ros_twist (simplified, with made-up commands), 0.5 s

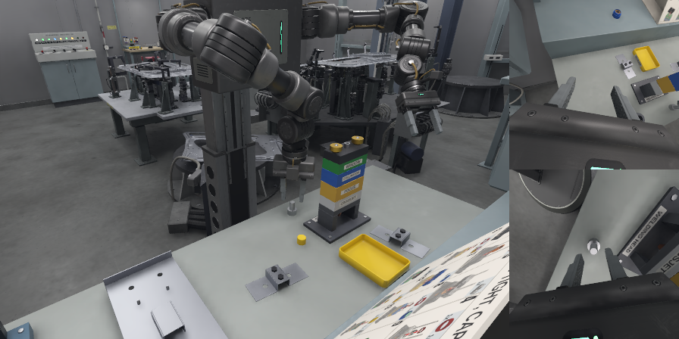R 419 -143 62, -1 0 -100, 76 65 0, 40. L 582 235 218, 62 -36 -70, -50 -86 0, 66. Base. Camera 953 -681 528, -71 54 -45, 61 79 -2

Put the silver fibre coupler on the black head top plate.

right_twist: {linear: {x: -0.003, y: 0.005, z: -0.046}, angular: {x: 0.00, y: 0.00, z: 0.00}}
right_gripper: {position: 0.040}
left_twist: {linear: {x: 0.000, y: 0.000, z: 0.000}, angular: {x: 0.00, y: 0.00, z: 0.00}}
left_gripper: {position: 0.066}
cmd_vel: {linear: {x: 0.000, y: 0.000}, angular: {z: 0.000}}
